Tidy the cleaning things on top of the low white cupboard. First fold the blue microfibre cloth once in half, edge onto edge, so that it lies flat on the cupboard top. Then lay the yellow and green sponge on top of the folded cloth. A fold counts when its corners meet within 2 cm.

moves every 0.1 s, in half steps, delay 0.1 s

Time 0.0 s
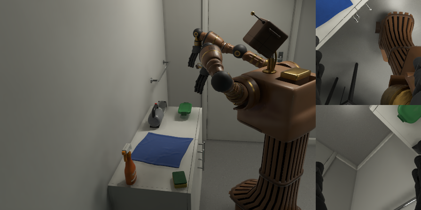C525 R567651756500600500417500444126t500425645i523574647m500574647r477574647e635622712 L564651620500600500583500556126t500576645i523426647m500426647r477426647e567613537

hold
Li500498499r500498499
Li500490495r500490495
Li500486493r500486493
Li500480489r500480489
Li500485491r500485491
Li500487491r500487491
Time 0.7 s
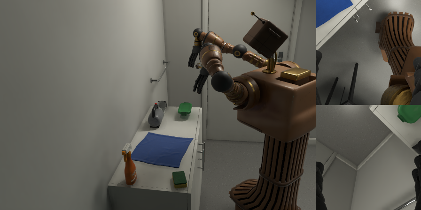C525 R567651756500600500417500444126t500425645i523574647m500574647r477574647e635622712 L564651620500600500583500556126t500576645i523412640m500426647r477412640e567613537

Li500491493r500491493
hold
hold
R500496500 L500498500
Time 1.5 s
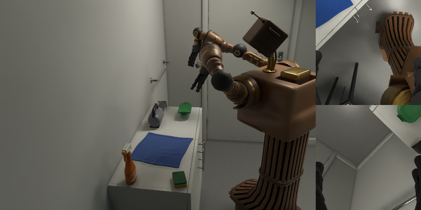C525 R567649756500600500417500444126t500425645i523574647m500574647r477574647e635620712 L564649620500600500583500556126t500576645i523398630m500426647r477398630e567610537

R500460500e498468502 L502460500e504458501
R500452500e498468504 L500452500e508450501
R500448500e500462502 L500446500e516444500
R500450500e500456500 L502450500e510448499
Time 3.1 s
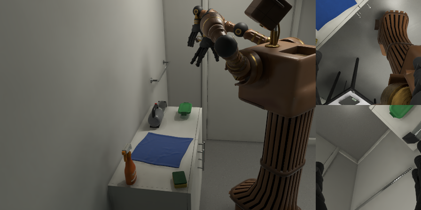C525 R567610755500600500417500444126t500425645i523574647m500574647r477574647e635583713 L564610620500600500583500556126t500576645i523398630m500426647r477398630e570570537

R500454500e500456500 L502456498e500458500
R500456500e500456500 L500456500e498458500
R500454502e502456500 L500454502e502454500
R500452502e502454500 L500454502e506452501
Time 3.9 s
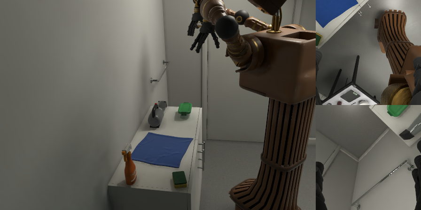C525 R567590756499600500417500444126t500425645i523574647m500574647r477574647e635563713 L564590620500600500583500556126t500576645i523398630m500426647r477398630e570550537

R500454500e500456500 L498454500e500456500
R500458500e500458500 L500458500e494462499
R500464500e502450496 L502466500e484472500
R500472500e502454496 L502474500e486478500
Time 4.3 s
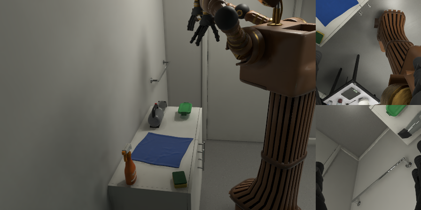C525 R567581755500600500417500444126t500425645i523574647m500574647r477574647e635553713 L564581620500600500583500556126t500576645i523398630m500426647r477398630e569541537

R500480500e502472498 L500480498e494484499
R500490500e500490500 L498488498e500490500
Re500498500 Le502496500
hold
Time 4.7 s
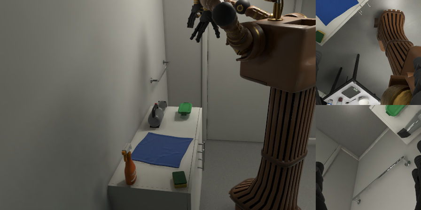C525 R567576755500600500417500444126t500425645i523574647m500574647r477574647e635547712 L564577620500600500583500556126t500576645i523398630m500426647r477398630e567538537

hold
hold
hold
R500498498
L498500502500498500500
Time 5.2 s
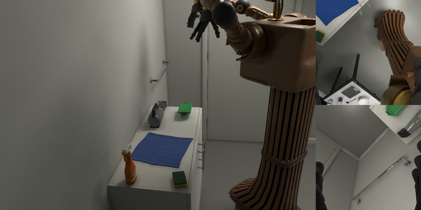C525 R567576756500600500417500444126t500425645i523574647m500574647r477574647e635547712 L564576620500600500583500556126t500576645i523398630m500426647r477398630e567538537

L493502505500496500500
L487506508502494500500
L480508514502492502500
L474510517502488502500
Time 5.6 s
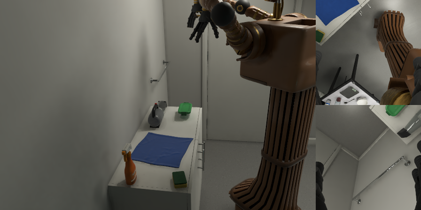C525 R567576756500600500417500444126t500425645i523574647m500574647r477574647e635547712 L563577621500600500582500558126t500576645i523398630m500426647r477398630e564539538

L469514520502484500500
L465518524504482501500
L460522529504480502500
L456526533504478502500
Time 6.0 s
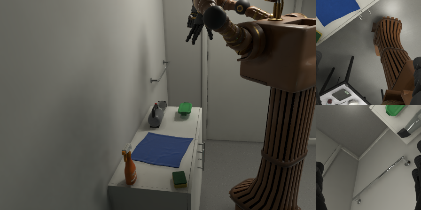C525 R567576756500600500417500444126t500425645i523574647m500574647r477574647e635547712 L556580626500600502575499567126t500576645i523398630m500426647r477398630e556542541

L453532534506474501500
L453538538506470499500
L449544540506468499500
L447552540506466499500
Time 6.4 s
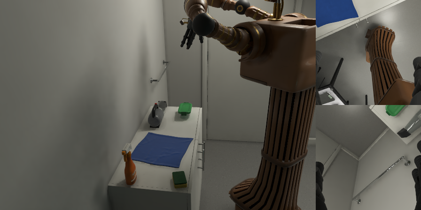C525 R567576756500600500417500444126t500425645i523574647m500574647r477574647e635547713 L546588634499600505560496580126t500576645i523398630m500426647r477398630e546549547

L448560542508462499500
L450568542506458497500
L450574542507456495500
L453582540507454495500
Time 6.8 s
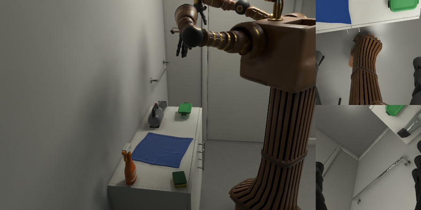C525 R567576756500600500417500444126t500425645i523574647m500574647r477574647e635548713 L534601643500600510535491593126t500576645i523398630m500426647r477398630e535563554

L457590537505452495500
L460596531505450495500e481584522
L464602526505448495500e483610520
Re502492496 L471608523503446492500e494606517
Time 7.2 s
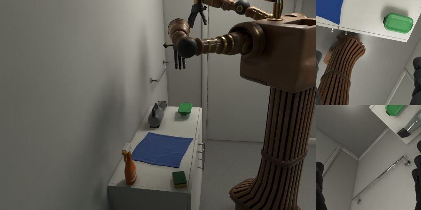C525 R567576756500600500417500444126t500425645i523574647m500574647r477574647e635548713 L524621651501599513499487599126t500576645i523398630m500426647r477398630e529579559

L476612515501446492500e503594510
Re502494498 L483614508499446492500
L490616501499446492500
L495616493497446494500
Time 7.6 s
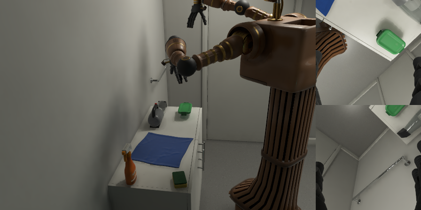C525 R567577756500600500417500444126t500425645i523574647m500574647r477574647e635548713 L519646655502599515458488590126t500576645i523398630m500426647r477398630e529603562

L500614486495448495500
L504612482495450495500
L505608476495452495500
L510604471494454497500
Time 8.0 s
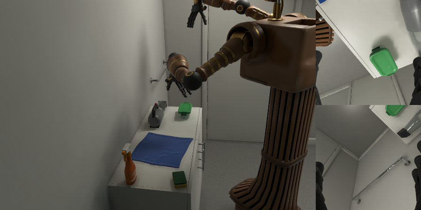C525 R567576756500600500417500444126t500425645i523574647m500574647r477574647e635547712 L518671652502599513426493567126t500576645i523398630m500426647r477398630e537620562

L514596468492458499500
L516588466492460499500
L518582466492464499500
L520574466492468499500
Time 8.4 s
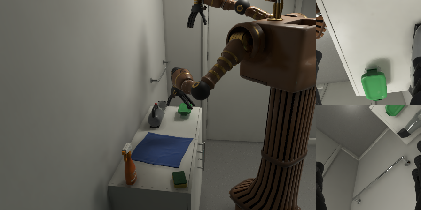C525 R567576756500600500417500444126t500425645i523574647m500574647r477574647e635547712 L521693645501600508408498539126t500576645i523398630m500426647r477398630e547633559

L522564469494472499500
L520554470494476499500
L518544472494480501500
L517534478496484501500
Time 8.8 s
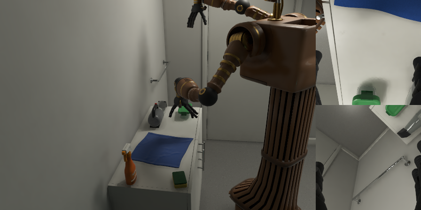C525 R567576756500600500417500444126t500425645i523574647m500574647r477574647e635547712 L525708638501600503402500518126t500576645i523398630m500426647r477398630e555640557

L512524483496490499500
L507516491498494500500
L505508495498496500500
hold
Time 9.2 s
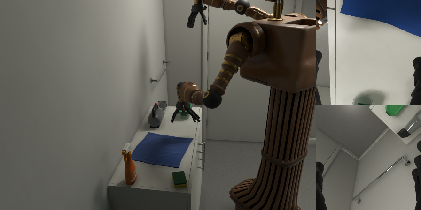C525 R567576755500600500417500444126t500425645i523574647m500574647r477574647e635547712 L527713635500600500400500510126t500576645i523398630m500426647r477398630e560643556

L500498500
hold
hold
L506508487t500495500m500505500
L509518473t500491500m500509500
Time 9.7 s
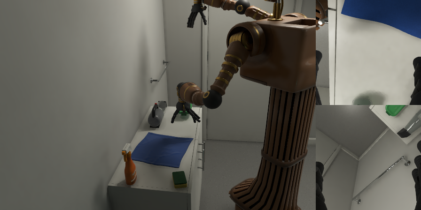C525 R567576756500600500417500444126t500425645i523574647m500574647r477574647e635547712 L528714634500600500400500508126t500576645i523398630m500426647r477398630e560643556

L510522467t500488500m500512500
L510522469t500490500m500511500
L512526471t500492500m500511500
L509528473t500494500m500511500
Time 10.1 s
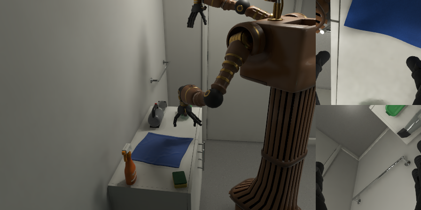C525 R567576756500600500417500444126t500425645i523574647m500574647r477574647e635547712 L529718629500600500400500508111t500565645i523398630m500437647r477398630e561639551

L509528475t500494500m500511500
L509530477t500494499m500511500
L506532481t500493499m500511500
L506530487t500492499m500511500
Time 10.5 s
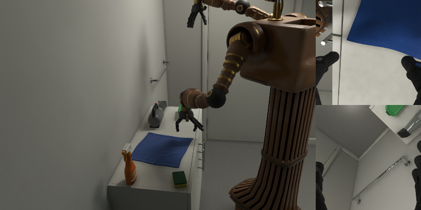C525 R567576756500600500417500444126t500425645i523574647m500574647r477574647e635547712 L532725623500600500400500508087t500557646i523398630m500452647r477398630e563639548

L503518494t500491500m500512500
L502506498t500491500m500512500
L500500500t500491500m500511500
Lt500491500m500505500
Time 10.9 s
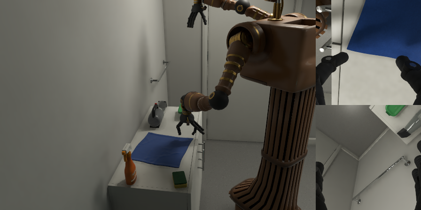C525 R567576755500600500417500444126t500425645i523574647m500574647r477574647e635547712 L532730621500600500400500508065t500548645i523398630m500465647r477398630e566641548

Lt500491500m500504500
Lt500489500
Lt500488500
Lt500497499m500507498
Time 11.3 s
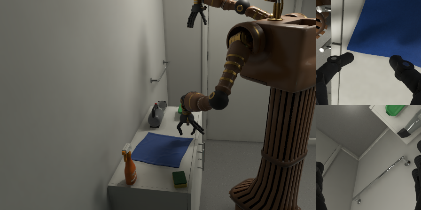C525 R567576756500600500417500444126t500425645i523574647m500574647r477574647e635547712 L532730621500600500400500508049t500538645i523398630m500472647r477398630e566641548

Lt500498500m500501500
Lt500497499m500503499
L506508497t500499500m500497500
L515520494t500498500m500502500
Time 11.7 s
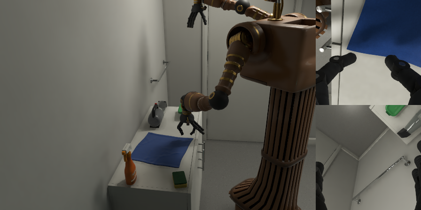C525 R567576756500600500417500444126t500425645i523574647m500574647r477574647e635547712 L532730621500600500400500508040t500533645i523398630m500475646r477398630e566641548

L515524494500498500500t500493499i500501501m500510498r500501501
L508524497t500488497i500505504m500518494r500505504
L502522500t500498501i500499499m500496501r500499499
L502520500t500502501
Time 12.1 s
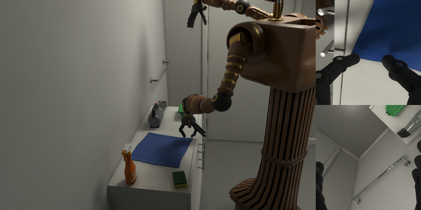C525 R567576755500600500417500444126t500425645i523574647m500574647r477574647e635547712 L535734620500600500400500508025t500527644i523400632m500484644r477400632e571645549

L502512500
Lm500494501
hold
Lm500497500
Lt500499500m500501500
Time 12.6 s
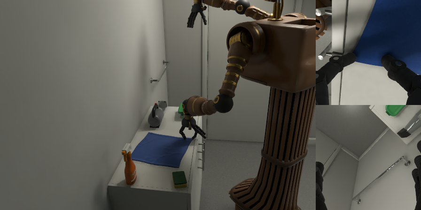C525 R567576756500600500417500444126t500425645i523574647m500574647r477574647e635547712 L535737620500600500400500508036t500528645i523398630m500474646r477398630e573647550

L496500499t500495499m500508498
L490500501t500486496i500504503m500522493r500504503
L486500500t500478492i500506505m500532486r500506505
L486500500t500478492i500506505m500529487r500506505
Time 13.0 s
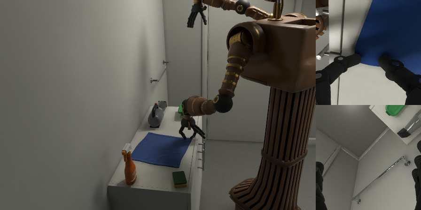C525 R567576756500600500417500444126t500425645i523574647m500574647r477574647e635547712 L533737620500600500400500508015t500520643i523400631m500487643r477400631e572647550

L488500500t500483494i500506505m500519492r500506505
L490500501t500509505i500501501m500485509r500501501
Lt500504505i500493494m500488509r500493494
L498498500t500502504m500489507
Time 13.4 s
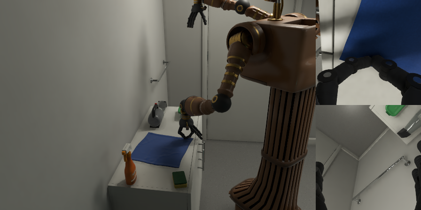C525 R567576756500600500417500444126t500425645i523574647m500574647r477574647e635547712 L531737620500600500400500508001t500514642i523405635m500495642r477405635e571647552

Lt500498500i500495496m500504499r500495496
Lt500488495i500503502m500521490r500503502
Lt500480490i500506505m500532482r500506505
L489478493500496500500t500481491i500506505r500506505
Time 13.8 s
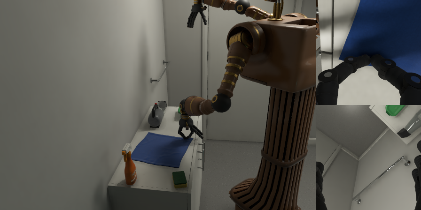C525 R567576756500600500417500444126t500425645i523574647m500574647r477574647e635547712 L531737620500600500400500508000t500511643i523401632m500498642r477401632e570647552

L472448482498492498500t500482491i500506505r500506505
L459438475495486491500t500500502i500494495m500496504r500494495
L449448471492476487500t500500502m500497504
L444460467488468484500t500499501m500498503
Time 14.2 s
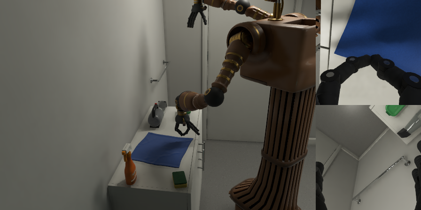C525 R567576755500600500417500444126t500425645i523574647m500574647r477574647e635547712 L524727616504600497400504499000t500511644i523402633m500497644r477402633e560637548

L440466462488468484500t500496500
R502500500 L441474456486468484500t500495500
L442480452484468486500t500495500
L444486447483468488500t500492496i500501501m500512494r500501501
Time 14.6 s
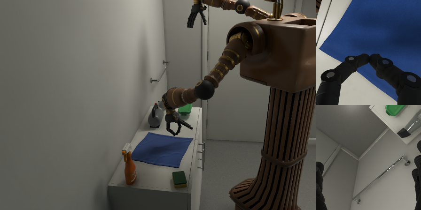C525 R567576756500600500417500444126t500425645i523574647m500574647r477574647e635547712 L513721609516598491404513477000t500510645i523398629m500495647r477398629e549627551

Re499504504 L447488443483470488500t500484491i500504503m500525486r500504503
L449492441481470488500t500478487i500507506m500534478r500507506
L449496439481470490500i500506505r500506505
Re500502498 L455498438479470491500i500506505r500506505
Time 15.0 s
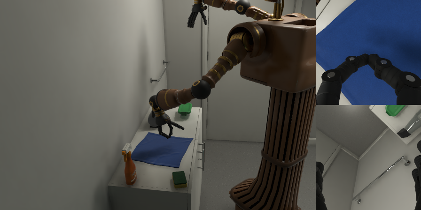C525 R567576755500600500417500444126t500425645i523574647m500574647r477574647e636548712 L500718595530594483415518450000t500507644i523402633m500496646r477402633e545629557

R500502502 L462496435477470491500i500506505r500506505
L481492431477472491500i500506504r500506504
Re500500500 L501488428477472491500
R504496497 L525482431479478493500i500504502r500504502
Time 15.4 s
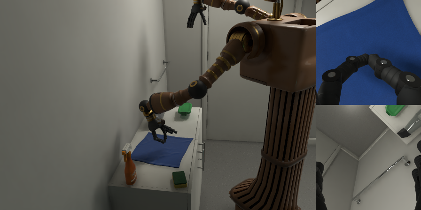C525 R567577756500600500417500444126t500425645i523574647m500574647r477574647e635547712 L493717580542588477430514430000t500507644i523410639m500496646r477410639e543632564

L546480439484484496500i500505503r500505503
L555482450490492499500i500506503r500506503
L555486463i500506503r500506503
L543492479i500505502r500505502
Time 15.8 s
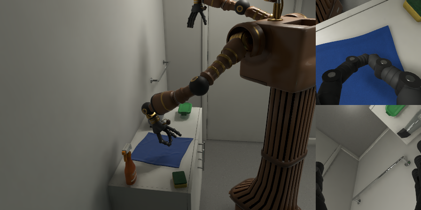C525 R567576755500600500417500444126t500425645i523574647m500574647r477574647e635548713 L503713568546584472438508422000t500507644i523416642m500496646r477416642e543623554

L521496493i500505502r500505502
R500500502 Li500504502r500504502
hold
Li500502501r500502501
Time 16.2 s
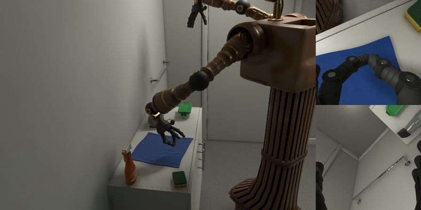C525 R567576756500600500417500444126t500425645i523574647m500574647r477574647e635547712 L507713566546584472438508422000t500507644i523421645m500496646r477421645e542615549

L508500515500506500500t500483490i500499499m500528482r500499499
L523502543498518504500t500498496i500489494m500509493r500489494
L532504563497528508500t500515500i500483490m500486500r500483490
L536504567503534506500t500516501i500482489m500477501r500482489
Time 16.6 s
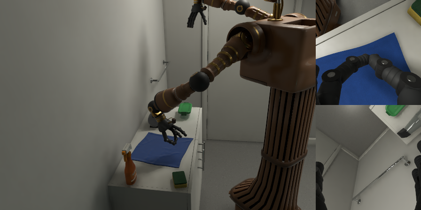C525 R567576755500600500417500444126t500425645i523574647m500574647r477574647e635548713 L510713572542585467431506428000t500509644i523416642m500496645r477416642e543616549

L534504565507536505500t500518501i500485489m500478502r500485489
L534506563509536505500t500512501
L534508563511534505500
L533508561513534506500
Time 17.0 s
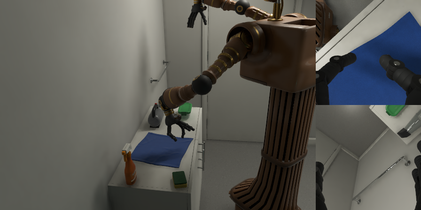C525 R567576756500600500417500444126t500425645i523574647m500574647r477574647e635548713 L517715586528588462414506449034t500526645i523399630m500474646r477399630e546620549

L533506559515534506500i500499499r500499499
L533508559515534506500
R502498498 L531510556515534506500
R502498500e502490496 L529512556515534506500
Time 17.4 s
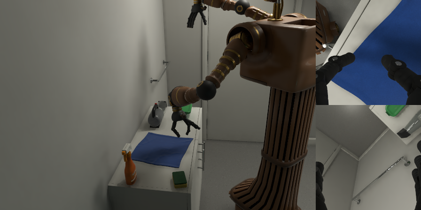C525 R567576755500600500417500444126t500425645i523574647m500574647r477574647e635548712 L524717599515593466404506474037t500528645i523398629m500473647r477398629e551627548

R502500502e504490497 L529514556517532506500
Re502496498 L530516552517532508500
L528524550519528508500
L528536550519522506500
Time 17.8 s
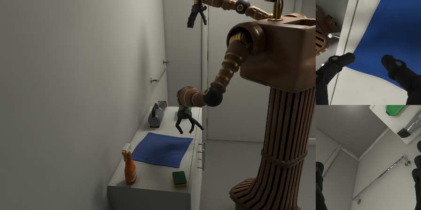C525 R567576756500600500417500444126t500425645i523574647m500574647r477574647e636546712 L530720611503597476400502499037t500528645i523398629m500473647r477398629e559637549

L525546541518514502500
L517552528518506500500
L510550515516500500500
R498500500 L505544505514500500500
